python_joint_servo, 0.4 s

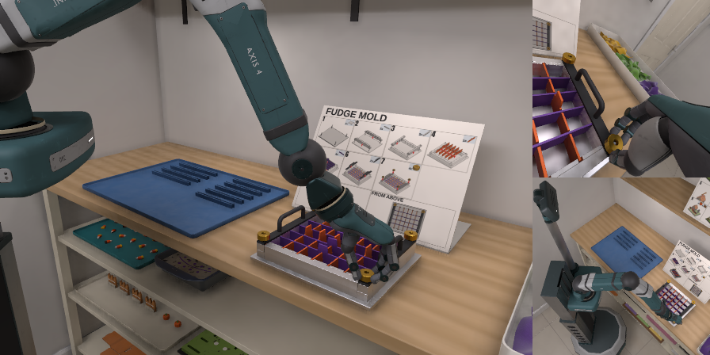R joints 9 55 100 -13 9, 655 -71 914, 3 9 -100, 96 -27 0, 15, tips 9 32 123, 26 63 125, 6 61 124. Torso joints 780. Base. Camera 437 -696 1309, 6 94 -33, 100 -7 0
arm.servo_j([0.152, 0.964, 1.748, -0.225, 0.150])
arm.gripper.move(0.015)
arm.move_thumb(0.009, 0.032, 0.123)
arm.move_index(0.026, 0.063, 0.125)
arm.move_middle(0.006, 0.061, 0.124)
torso.move(0.780)
base.move(0.000, 0.000, 0.000)

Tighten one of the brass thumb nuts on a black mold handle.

arm.servo_j([0.158, 0.967, 1.755, -0.240, 0.248])
arm.gripper.move(0.001)
arm.move_thumb(0.022, 0.069, 0.105)
arm.move_index(0.020, 0.042, 0.117)
arm.move_middle(0.005, 0.044, 0.116)
